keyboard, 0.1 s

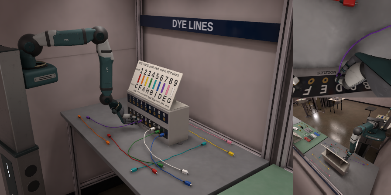R -62 679 1491, 97 22 -1, -21 91 37, 1, tips 17 35 124, 16 57 125, 6 45 62. Base. Camera 737, 0 34 94, 100 1 0

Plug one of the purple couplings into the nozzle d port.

> d1 w1 x1
